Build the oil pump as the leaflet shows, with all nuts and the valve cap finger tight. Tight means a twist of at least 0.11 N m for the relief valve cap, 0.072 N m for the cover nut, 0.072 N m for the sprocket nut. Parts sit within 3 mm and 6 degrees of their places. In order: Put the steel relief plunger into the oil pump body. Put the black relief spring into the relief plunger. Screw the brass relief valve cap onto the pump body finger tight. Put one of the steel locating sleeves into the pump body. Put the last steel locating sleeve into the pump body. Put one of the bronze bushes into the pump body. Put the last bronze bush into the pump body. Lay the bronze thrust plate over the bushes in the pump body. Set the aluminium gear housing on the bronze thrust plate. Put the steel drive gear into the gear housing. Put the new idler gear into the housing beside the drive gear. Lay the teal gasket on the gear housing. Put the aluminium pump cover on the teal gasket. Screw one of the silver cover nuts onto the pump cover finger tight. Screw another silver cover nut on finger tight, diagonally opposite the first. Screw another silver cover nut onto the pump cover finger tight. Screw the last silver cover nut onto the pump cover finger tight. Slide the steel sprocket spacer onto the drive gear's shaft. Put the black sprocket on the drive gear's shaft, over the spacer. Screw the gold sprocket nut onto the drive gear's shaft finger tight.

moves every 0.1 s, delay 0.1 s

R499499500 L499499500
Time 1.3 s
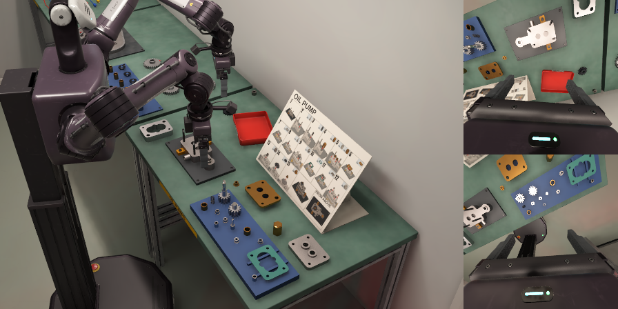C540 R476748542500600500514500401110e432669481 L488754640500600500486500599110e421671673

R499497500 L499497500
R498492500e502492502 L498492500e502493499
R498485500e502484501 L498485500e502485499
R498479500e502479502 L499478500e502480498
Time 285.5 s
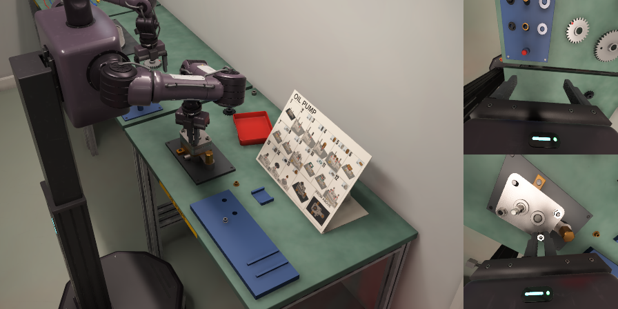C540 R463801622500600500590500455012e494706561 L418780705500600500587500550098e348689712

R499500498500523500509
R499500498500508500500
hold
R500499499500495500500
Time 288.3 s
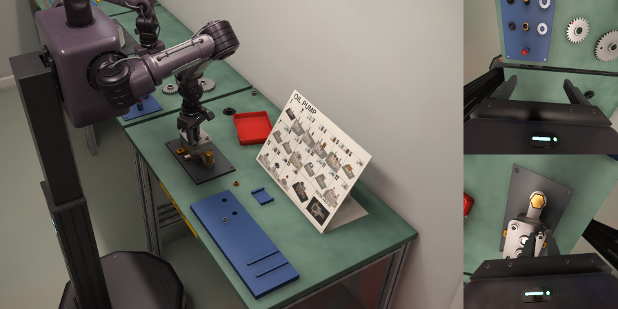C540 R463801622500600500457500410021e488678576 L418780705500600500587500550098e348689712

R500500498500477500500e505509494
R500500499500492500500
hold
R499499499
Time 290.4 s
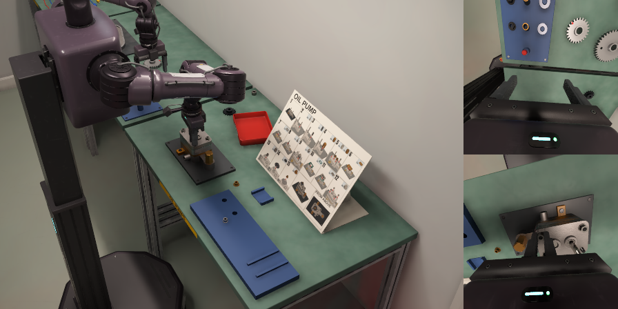C540 R463801622500600500482500598012e494705562 L418780705500600500587500550098e348689712

R500499499500558500500e500497502
R500499499500558500500e500497502
R500499499500558500500e499501502
R500499499500558500500e499501502
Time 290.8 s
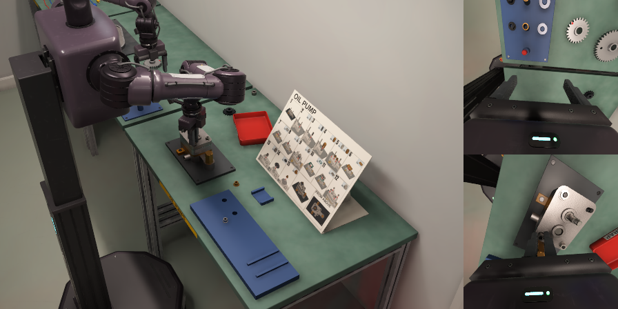C540 R463801622500600500566500575012e494704562 L418780705500600500587500550098e348689712

R500499498500558500500e499501502
R500499498500558500500e500499501
R500499498500558500500e500500500
R499499498500557500500
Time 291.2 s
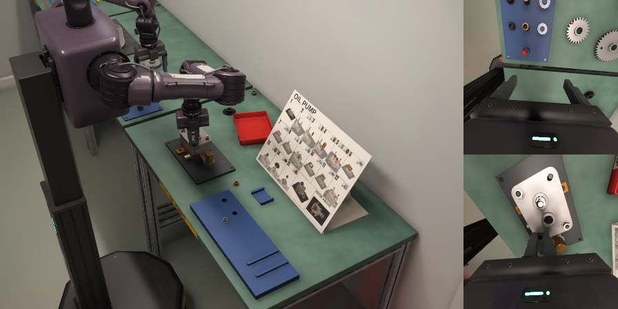C540 R463801622500600500600500496012e494704562 L418780705500600500587500550098e348689712

R499499498500551500500e498510499
R499499499500541500510
R499499499500523500509
hold
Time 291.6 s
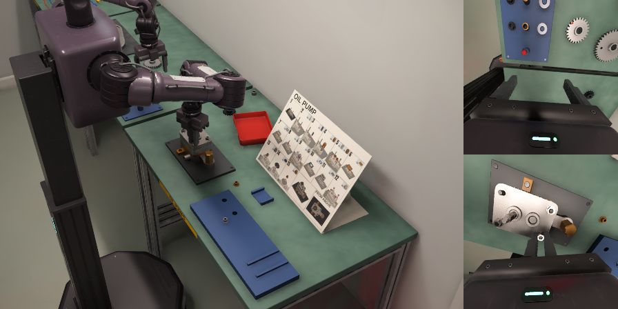C540 R463801622500600500574500433012e494708561 L418780705500600500587500550098e348689712

hold
hold
hold
R500499498500496500500
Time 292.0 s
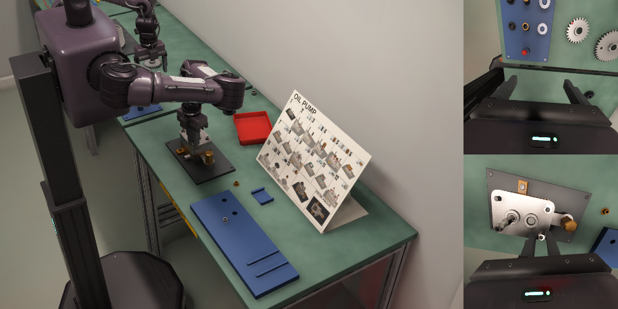C540 R463801622500600500573500431021e494708561 L418780705500600500587500550098e348689712

R500499498500476500500
R500499498500453500500
R499499499500443501500e501485507
R499499499500442501500
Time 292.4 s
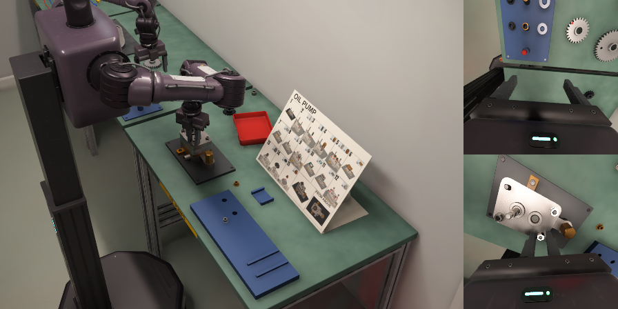C540 R463801622500600500596500473021e494704562 L418780705500600500587500550098e348689712

R499499499501442500500e500483508
R499499498501442500500
R500499498500442500500
R500499499500442500500e498483510
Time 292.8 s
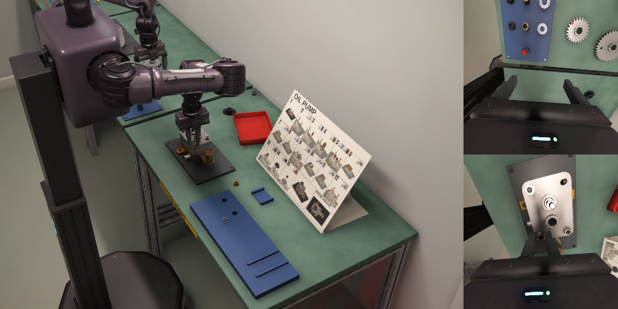C540 R463801622500600500581500558021e494697565 L418780705500600500587500550098e348689712

R500499499500441500500
R500499499500441500500
R499499499501442500500e496482510
R499499498501442500500
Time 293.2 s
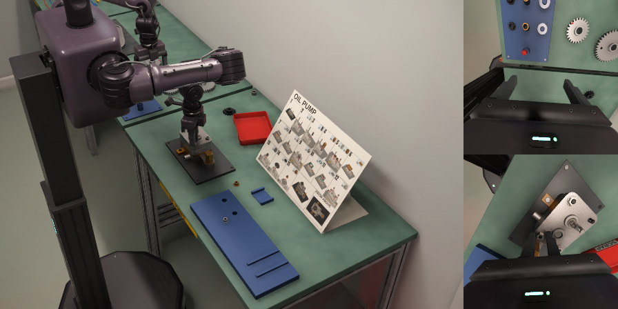C540 R463801622500600499505501600021e493689569 L418780705500600500587500550098e348689712

R499499498500442500500
R500500498500442500500e493482512
R500500499500442500500
R500499499500442500500
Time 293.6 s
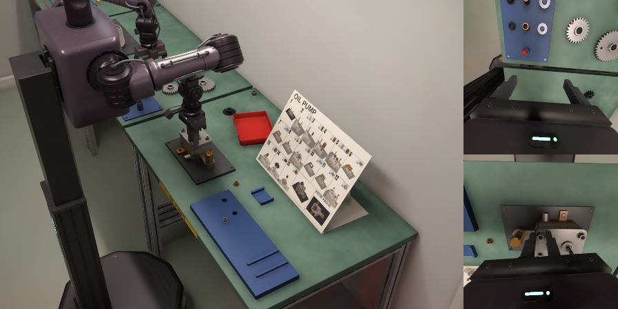C540 R463801622500600500425500566021e490681575 L418780705500600500587500550098e348689712

R499499498500442501500
R499499498500442501500e495491506
R499499499501442500500e500500500
R500499499501442500500e501503499
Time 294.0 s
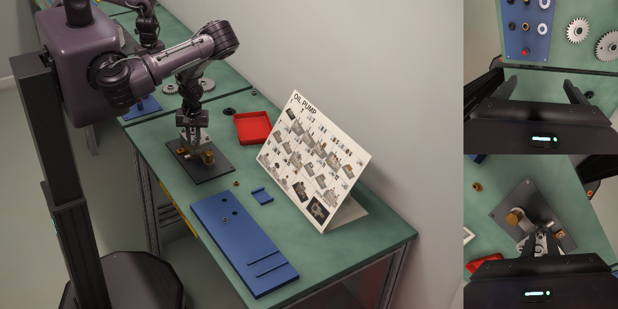C540 R463801622500600499400500494021e488677577 L418780705500600500587500550098e348689712

R500500498500442500500e499500502
R500500498500443500500e501501499
R499499499500450500500e503506497
R499499499500460500479e503506497
